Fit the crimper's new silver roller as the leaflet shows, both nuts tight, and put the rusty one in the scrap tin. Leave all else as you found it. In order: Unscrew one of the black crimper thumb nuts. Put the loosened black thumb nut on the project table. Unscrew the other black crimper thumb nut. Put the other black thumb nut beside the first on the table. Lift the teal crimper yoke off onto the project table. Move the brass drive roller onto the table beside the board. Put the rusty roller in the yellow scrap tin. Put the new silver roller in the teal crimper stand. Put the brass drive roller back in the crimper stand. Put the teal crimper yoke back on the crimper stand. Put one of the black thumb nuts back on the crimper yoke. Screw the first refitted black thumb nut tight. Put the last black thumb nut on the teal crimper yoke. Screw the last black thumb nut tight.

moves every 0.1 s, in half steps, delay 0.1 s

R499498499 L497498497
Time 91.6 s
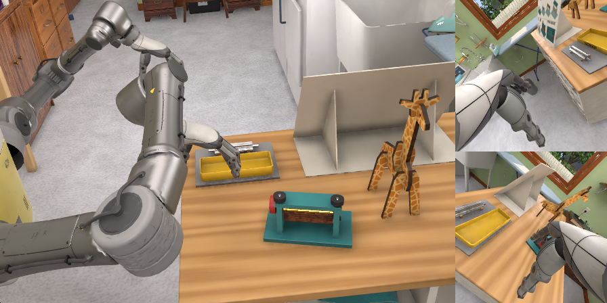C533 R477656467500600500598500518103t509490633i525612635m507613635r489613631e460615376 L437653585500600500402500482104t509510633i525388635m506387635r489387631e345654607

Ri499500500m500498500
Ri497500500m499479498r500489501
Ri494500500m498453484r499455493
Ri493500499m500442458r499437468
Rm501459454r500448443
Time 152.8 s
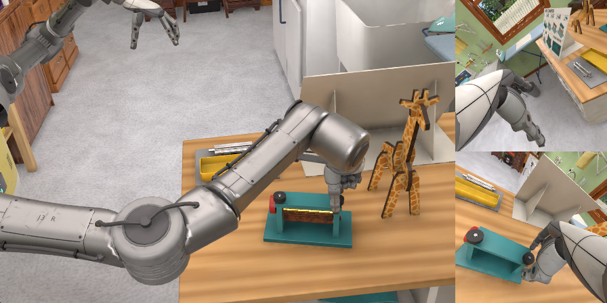C533 R546662445499600500543500590030t513518634i516583636m507547580r490544571e463621375 L437623585500600500402499482104t509510633i525388635m506387635r489387631e345625607

R497498497501562499500
R496500499501562499500
R496500499500564500500
R499498499500564500500
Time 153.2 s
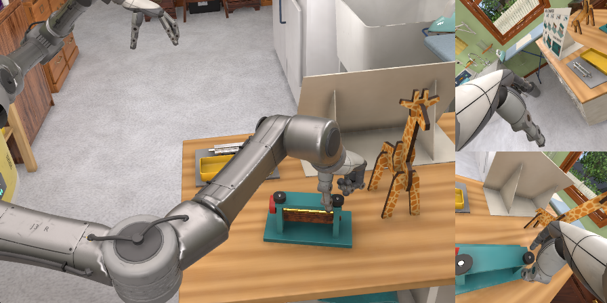C533 R545662445499600501579500561030t513518634i516583636m507547580r490544572e462623368 L437623585500600500402500482104t509510633i525388635m506387635r489387631e345625607

R499498499500564500500
R497500500500562500500
R499500499499552499500
R499500499499528499500
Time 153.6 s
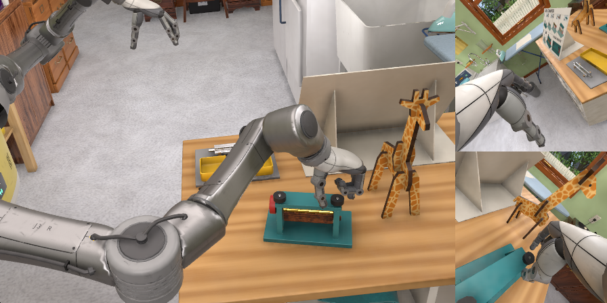C533 R546662445500600501597500522030t513518634i516583636m507547580r490544572e462625371 L437623585500600500402500482104t509510633i525388635m506387635r489387631e345625607

hold
R499498496
hold
hold
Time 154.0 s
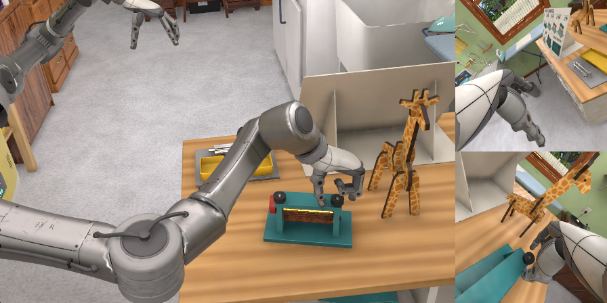C533 R546662445500600501598500519030t513518634i516583636m507547580r490544572e462625372 L437623585500600500402500482104t509510633i525388635m506387635r489387631e345625607

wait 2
Rt500503500i500496500
Rt501505500i500494500
Ri500494500
Rt501504500i500494500
Rt501503500i500494500
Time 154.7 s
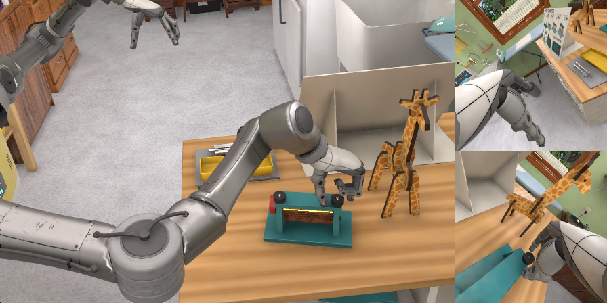C533 R546662445500600501598500519022t514523634i516577636m507547580r490544572e462625372 L437623585500600500402500482104t509510633i525388635m506387635r489387631e345625607

Rt501503500i500494500
Rt501504500i500494499
Ri500494499
Rt501504500i500499500
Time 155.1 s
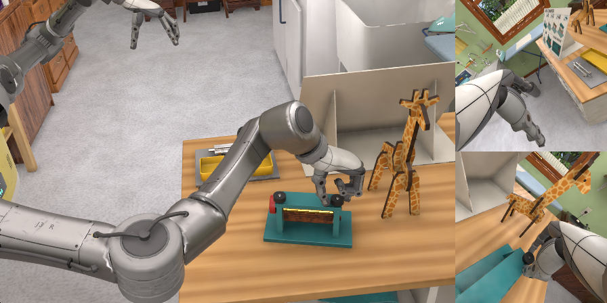C533 R546662445500600501598500519015t515527634i516570635m507547580r490544572e462625372 L437623585500600500402500482104t509510633i525388635m506387635r489387631e345625607

Rt501504500
hold
Ri500495499r500500499
Rt500507498i501490497m500500498r500500497
Rt501512497i502485496m500500496
Rt501513496i503485495r500500497
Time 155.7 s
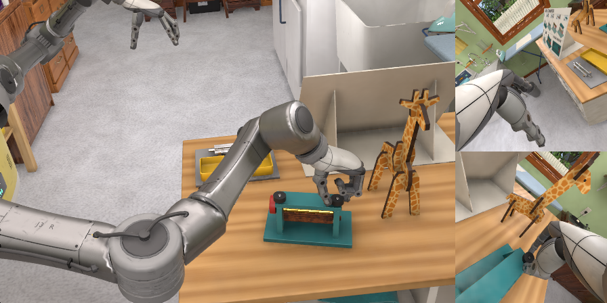C533 R546662445500600501598500519011t515530634i516569635m507547578r490544569e462625372 L437623585500600500402500482104t509510633i525388635m506387635r489387631e345625607

Rt501513497i502485496m500500497r500500497
Rt501513497m500500497r500500497
Rt501513497m500500497r500500497
Rt501513497m500500497r500500497
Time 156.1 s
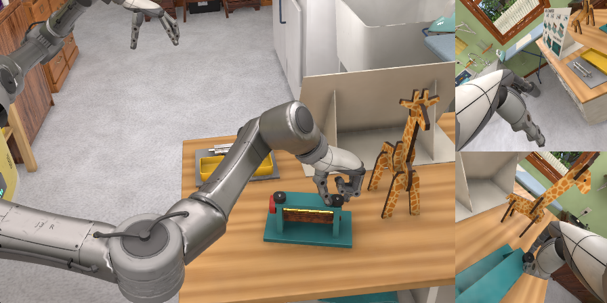C533 R546662445500600501598500519011t515531634i516569636m507547574r490544566e462625372 L437623585500600500402500482104t509510633i525388635m506387635r489387631e345625607

Rt501513496m500500497r500501497
Rt501513496m500500497r500501497
Rt501513496m500500497
Rt501513497m500500497r499501498
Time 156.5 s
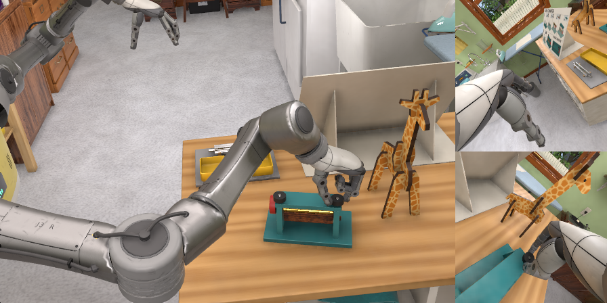C533 R546662445500600501598500519011t515531634i516569636m507547570r490545562e462625372 L437623585500600500402500482104t509510633i525388635m506387635r489387631e345625607

Rt501513497m500501498
Rt501513497r499501499
Rt501513496r500501499
Rt501513496
R497498497500496500500t501513496
R496498499500470500500t501513497
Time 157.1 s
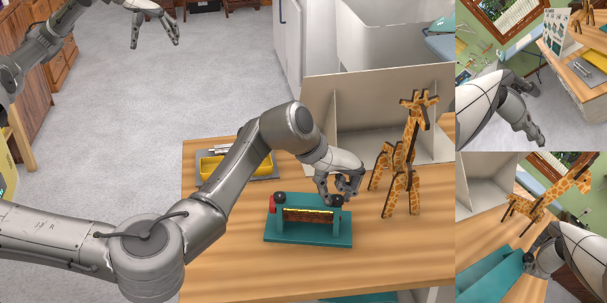C533 R546662445500600501598500519011t515531634i516569636m507548568r489546560e462625372 L437623585500600500402500482104t509510633i525388635m506387635r489387631e345625607

R496498499501442501500t501513497
R497498497501426501500t501513497
R500498497503426500500t501512497
R500498497501432499500t501512497
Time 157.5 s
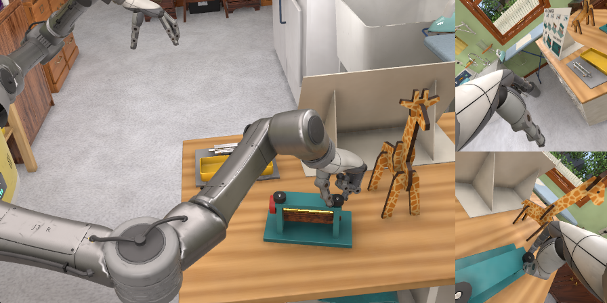C533 R546662445499600500582501557011t515531634i516569636m507548568r489546560e462623369 L437623585500600500402500482104t509510633i525388635m506387635r489387631e345625607

R497498497500436500500t501513496
R497498497501442501500t501513496
R499498499501464501500t501513496
Rt501513497
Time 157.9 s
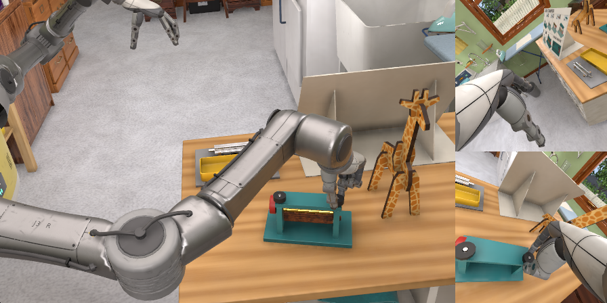C533 R546662445499600501550500587011t515530634i516568636m507548568r489546560e463622373 L437623586500600500402500482104t509510633i525388635m506387635r489387631e345625607

Rt501514497
Rt501514497
Rt501514496
R497496497t501514496
Rt501514496
R497494497t501514496
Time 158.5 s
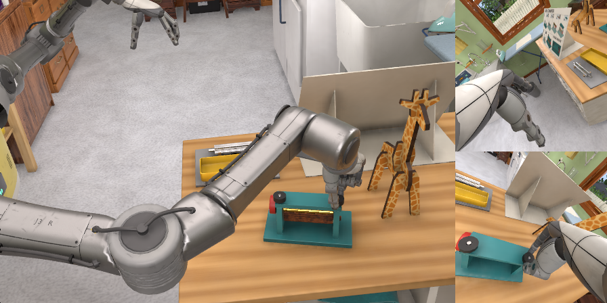C533 R546662445499600500548500587011t515530634i516568636m507548568r489546560e463622373 L437623585500600500402500482104t509510633i525388635m506387635r489387631e345625607

Rt501514496
R497498497t501513496
Rt501514496
Rt501514496
Rt501513497
Rt501513497
Rt501513497
Rt501514496
Rt501514496
Rt501514496
Rt501513496
Rt501513496
Rt501513496
Rt501513497
Rt501513497
Rt501513497
Rt501513497
Rt501513496
Rt501513496
Rt501513496
Rt501513497
Rt501513497i502486496
Rt500506499i501493498
Rt500500499i500501500
Rt500499500
hold
Rt500499500i500500499
Rt500499500i500501500
Rt499495500i500506500m500500501r500499501
Rt499492500i500510500m500500502r500498505
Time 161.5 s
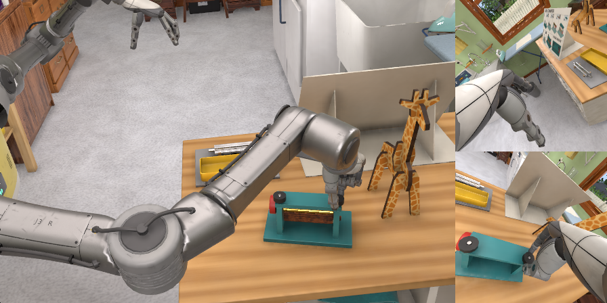C533 R546662445499600500548500587015t515528634i516571636m507548568r489546560e463622373 L437623585500600500402500482104t509510633i525388635m506387635r489387631e345625607

Rt498489500i500511500m499498508r500499507
Rt499493500m499498508r500500507
Rt500497500m499499508r500499506
hold
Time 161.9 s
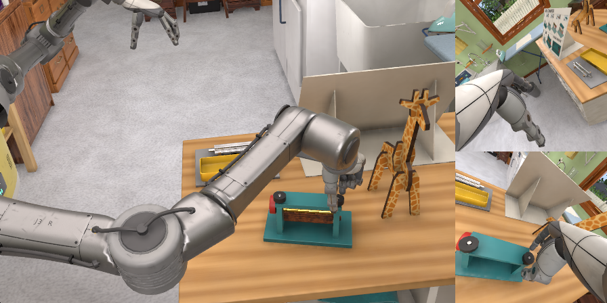C533 R546662445499600500548500587030t513518634i516583636m507546576r489545568e463622373 L437623585500600500402500482104t509510633i525388635m506387635r489387631e345625607

Rm500501503
Rr500500501
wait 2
Rt500502501i500497500
Rt501504501i500494500
Rt501504500
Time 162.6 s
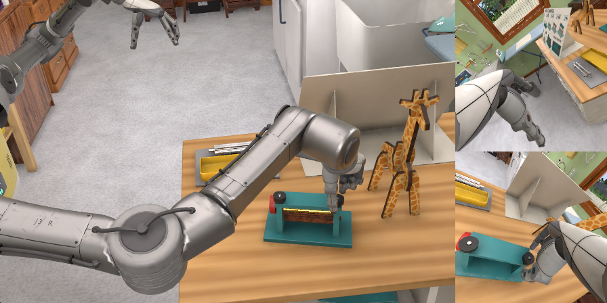C533 R546662445499600500548500587029t513519634i516582636m506547580r489544571e463622373 L437623585500600500402500482104t509510633i525388635m506387635r489387631e345625607

Rt501505500i500494500
Rt501505500i500494500
Ri500494500
Rt501505500i500494500
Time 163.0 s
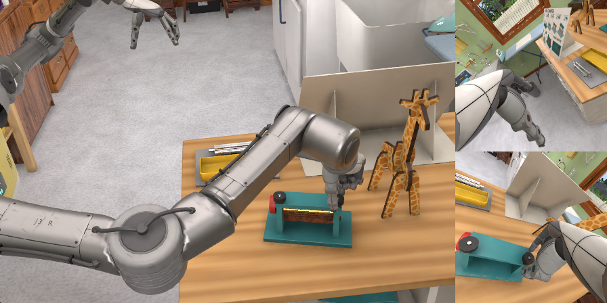C533 R546662445499600500548500587020t514525634i517575636m507547580r489544571e463622373 L437623585500600500402500482104t509510633i525388635m506387635r489387631e345625607

Rt501505500i500494500
Rt501505500i500493500
Rt501505500i500498500
Rt500502499i500495498
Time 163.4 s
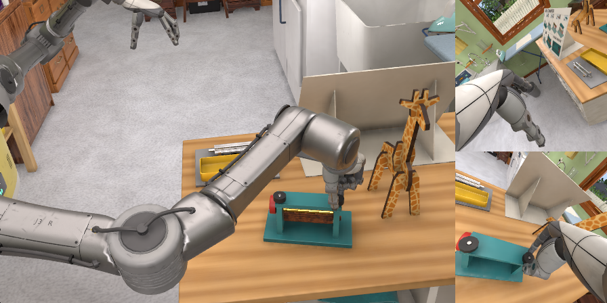C533 R546662445499600500548500587013t515529635i516569637m507547580r489544571e463622373 L437623585500600500402500482104t509510633i525388635m506387635r489387631e345625607

Rt500506498i501491497m500500499r500500499
Rt501511497i502487496m500500496r500500497
Rt501512497i502487496
Rt501512497m500500497r500500497
Rt501511497m500500497r500500497
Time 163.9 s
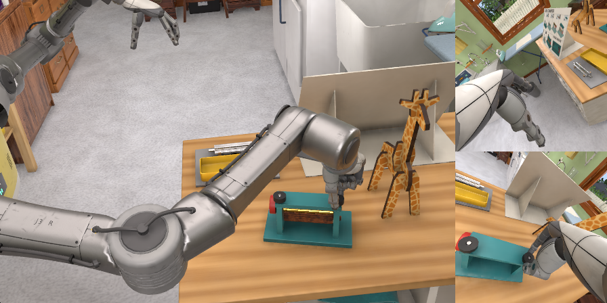C533 R546662445499600500548500587011t515530634i517568635m507547576r489544568e463622373 L437623585500600500402500482104t509510633i525388635m506387635r489387631e345625607

Rt501511497m500500497r500500497
Rt501511497m500500497r500501497
Rt501511497m500500497r500501497
Rt501511498m500500497r500501497
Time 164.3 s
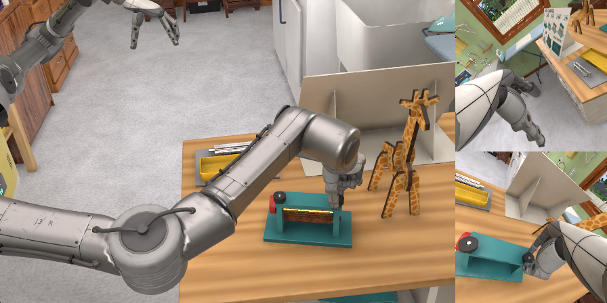C533 R546662445499600500548500587011t515530634i516568635m507548573r489545564e463622373 L437623585500600500402500482104t509510633i525388635m506387635r489387631e345625607

Rt501511498m500500497r500501497
Rt501511498m500500497
Rt501511497m500501497r500501498
hold
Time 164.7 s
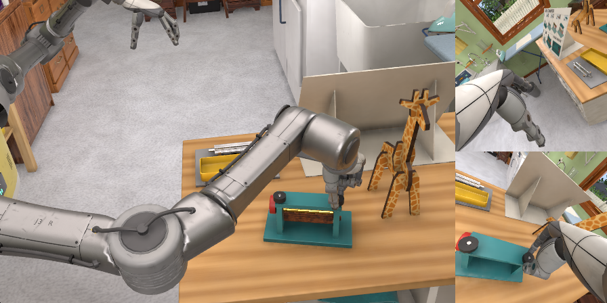C533 R546662445499600500548500587012t515530634i516568635m507548569r489546561e463622373 L437623585500600500402500482104t509510633i525388635m506387635r489387631e345625607

hold
Rt500508498i501491498
Rt500502500i500497500
Rt500499500i500501500
hold
Rt500499500
Rt500499500i500501500
Rt500497500i500503500
hold
Rt500499500i500503500m500500502r500499503
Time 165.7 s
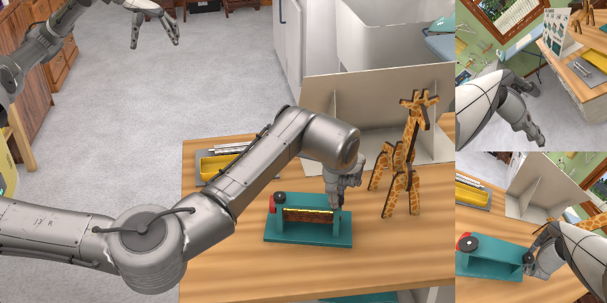C533 R546662445499600500548500587017t515527634i516572636m507549568r489546560e463622373 L437623585500600500402500482104t509510633i525388635m506387635r489387631e345625607

Rm500498507r500499506
Rt500501500m500498508r500499506
Rm500498505r500499506
Rm500499504r500499505
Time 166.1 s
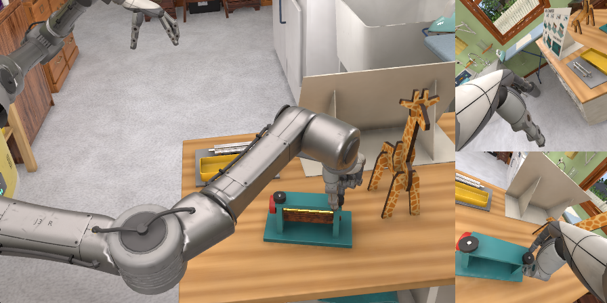C533 R546662445499600500548500587017t515527634i516575636m507546575r489545566e463622373 L437623585500600500402500482104t509510633i525388635m506387635r489387631e345625607

Rm500500502r500499504
Rm500500502
R497498497500506500500m500501502
R497498497500528500500r500500501
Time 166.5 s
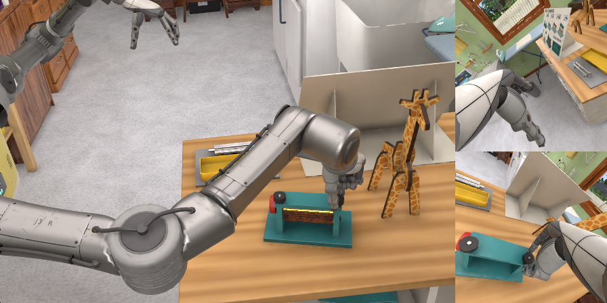C533 R546662445499600500549500587017t515527634i516575636m507546577r489544571e463622373 L437623585500600500402500482104t509510633i525388635m506387635r489387631e345625607

R497500497500550500500m500501502
R497500497500562500500
R497498500500564500500
R497498500500562500500
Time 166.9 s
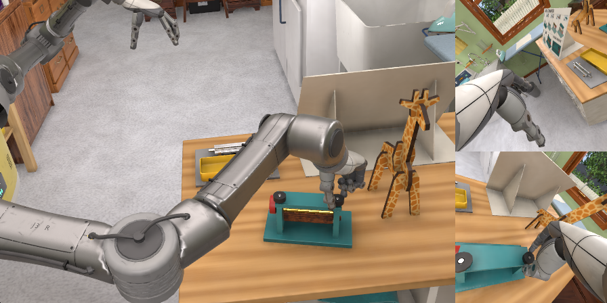C533 R546662445498600501577501564017t515527634i516575636m507547579r489544571e462623369 L437623585500600500402500482104t509510633i525388635m506387635r489387631e345625607

R497500500500562500500
R499500499499564499500
R499498499497564500500
R500498500499558501500
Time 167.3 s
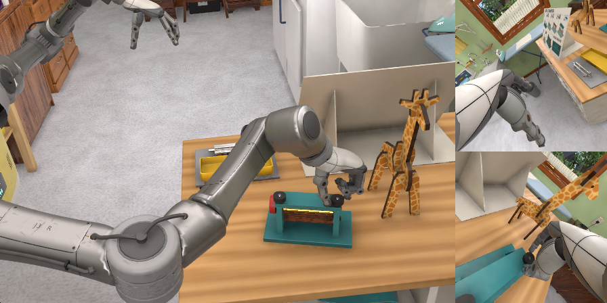C533 R546662445499600501597501523017t515527634i516575636m507547580r489544571e463625373 L437623585500600500402500482104t509510633i525388635m506387635r489387631e345625607

R499498499500534500500
R499498499499512499500
R499498496
hold
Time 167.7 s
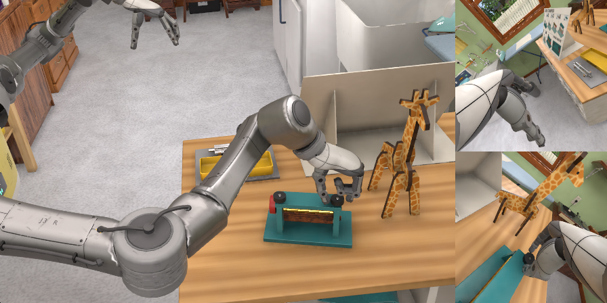C533 R546662445499600501600501501017t515527634i516575636m507547580r489544571e463625376 L437623585500600500402500482104t509510633i525388635m506387635r489387631e345625607

hold
hold
R497498497
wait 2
Ri500498499
Rt501504500i500494499
Rt501505500i500494500
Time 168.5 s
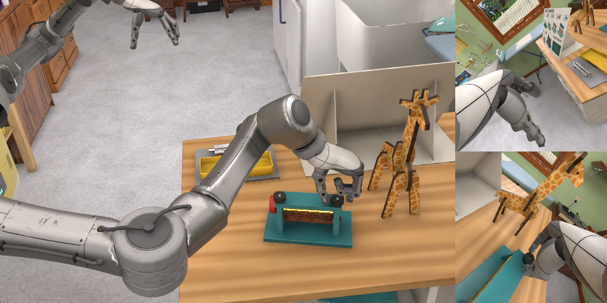C533 R546662445499600501600501502017t515527634i516574635m507547580r489544571e463625376 L437623585500600500402500482104t509510633i525388635m506387635r489387631e345625607

Ri500496500
Rt500499500
Rt500504499i500496499r500500499
Rt501509498i501492498m500500498r500500497
Rt501512497i502489497m500500496
Rt501512497r500500497
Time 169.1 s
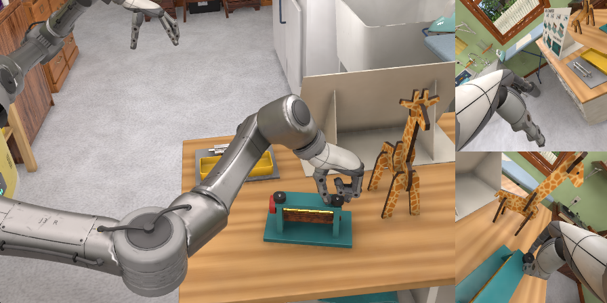C533 R546662445499600501600501502012t515530634i516569635m507547578r489544569e463625376 L437623585500600500402500482104t509510633i525388635m506387635r489387631e345625607

Rt501512497i501489497m500500497r500500497
Rt501512497i501489497m500500497r500500497
Rt501512497m500500497r500500497
Rt501512497m500500497r500501497
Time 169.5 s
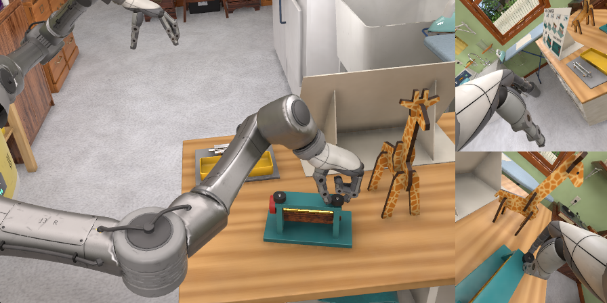C533 R546662445499600501600501502011t515530634i516569635m507547574r489544566e463625376 L437623585500600500402500482104t509510633i525388635m506387635r489387631e345625607

Rt501512497m500500497r500501497
hold
Rt501512497m500500497r500501497
hold
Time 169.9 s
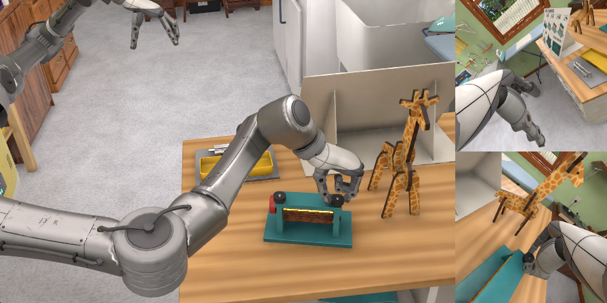C533 R546662445499600501600501502011t515530634i516569635m507547571r489545562e463625376 L437623585500600500402500482104t509510633i525388635m506387635r489387631e345625607

hold
R497498497500496500500t501512497m500501499r500501499
R497498497500486500500
R499498499501474501500
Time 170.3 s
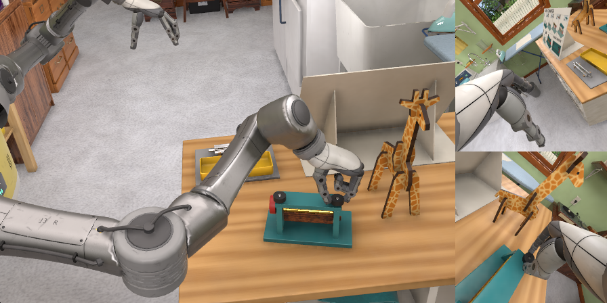C533 R546662445499600500600501504011t515530634i516569635m507548568r489546560e463625375 L437623585500600500402500482104t509510633i525388635m506387635r489387631e345625607

R499498499501470501500t501511497
R497498497501468499500t501512497
R497498497501468499500t501512497
R499498499501468499500t501511497
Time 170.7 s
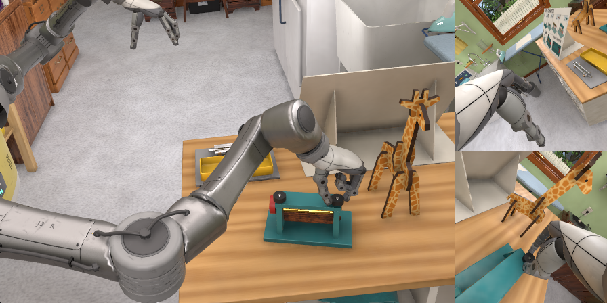C533 R546662445499600500597501526011t515530634i516569635m507548568r489546560e462625371 L437623585500600500402500482104t509510633i525388635m506387635r489387631e345625607

R499498499501468501500t501511497
R499498496501468501500t501512497
R499498496501470499500t501512497
R497498497501470499500t501512497
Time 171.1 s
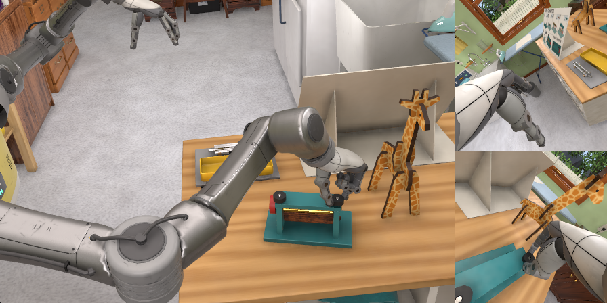C533 R546662445499600500588501548011t515530634i516569635m507548568r489546560e462624369 L437623585500600500402500482104t509510633i525388635m506387635r489387631e345625607

R497498497500468500500t501512497
R500498497500468500500t501511498
R500498497501468501500t501511498
R499498496501470501500t501512497
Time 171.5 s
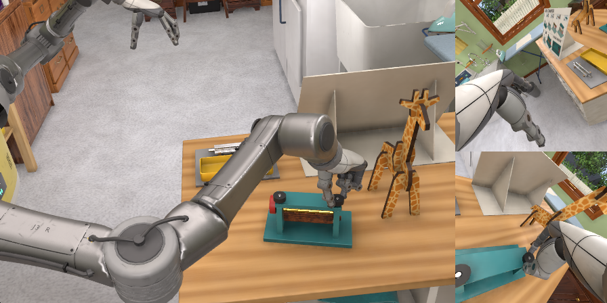C533 R546662445499600500575501567012t515530634i516568635m507548568r489546560e462623370 L437623585500600500402500482104t509510633i525388635m506387635r489387631e345625607

R497498497500470500500t501512497
R497498497501468499500t501512497
R499498499501468499500t501512497
R500498497500472500500t501511497
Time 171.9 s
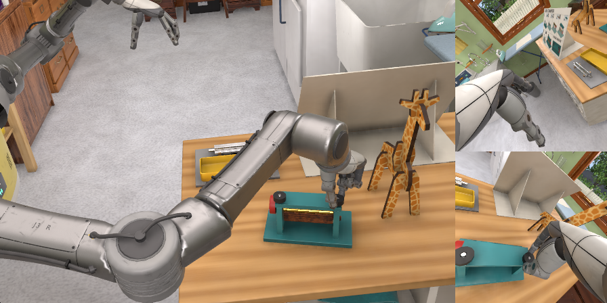C533 R546662445499600501557500582011t515531634i516569635m507548568r489546560e463623372 L437623585500600500402500482104t509510633i525388635m506387635r489387631e345625607

R500498497500484500500t501512497
R499498499500494500500t501512497
R497498497t501512497
Rt501512497
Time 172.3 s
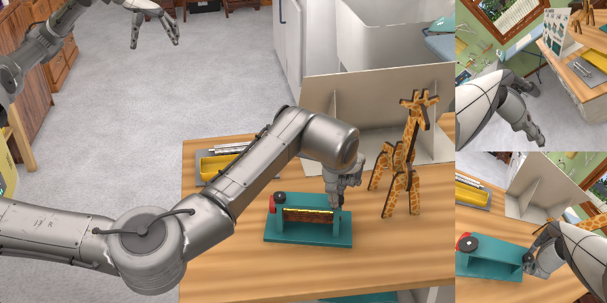C533 R546662445499600500548500588011t515530634i516569635m507548568r489546560e463622374 L437623585500600500402500482104t509510633i525388635m506387635r489387631e345625607

Rt500508498i501492498
Rt500502500i500498500
Rt500499500i500501500
hold
Rt500499500i500501500
Rt500499500i500501500
Rt500497500i500503500
hold
Rt500499500m500499503r500499503
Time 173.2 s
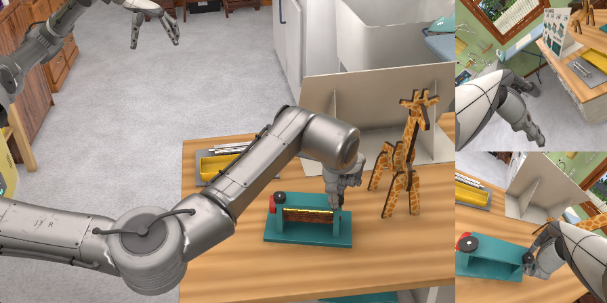C533 R546662445499600500549500587017t515527634i516572636m507548568r489546560e463622373 L437623585500600500402500482104t509510633i525388635m506387635r489387631e345625607

Ri500501500m500499506r500499506
Rt500501500m499500506r500499507
Rm499500504r500499506
Rm500500502r500499505
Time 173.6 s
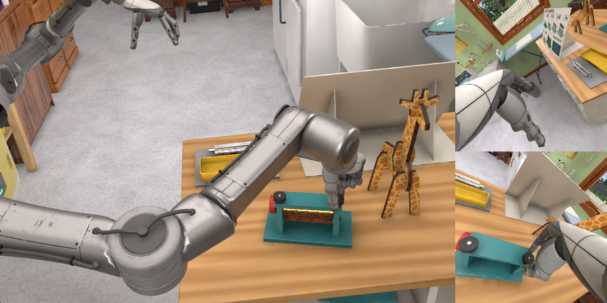C533 R546662445499600500548500587017t515527634i516574636m507547574r489545566e463622373 L437623585500600500402500482104t509510633i525388635m506387635r489387631e345625607

Rm500500502r500499504
Rm500500502
R497498497500506500500m500500502
R497498497500528500500m500500502
